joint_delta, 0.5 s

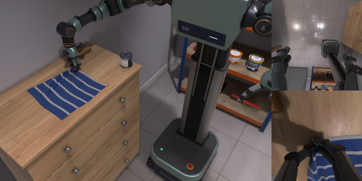R joints -1 66 85 67 -87 -89, 412 -579 18, 1 1 -100, 9 100 1, 0, tips 0 -8 145, 12 4 147, -12 4 147. L joints -7 141 118 -45 61 -70, 411 362 287, 0 0 -100, 0 -100 0, 126, tips 0 75 145, 12 -74 147, -12 -74 147. Torso joints 811. Camera 1059 356 854, -58 -45 -68, -60 80 -1

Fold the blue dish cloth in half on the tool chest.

R515554582552389693500t500520490i500485493m500483491 L501499501499500501500
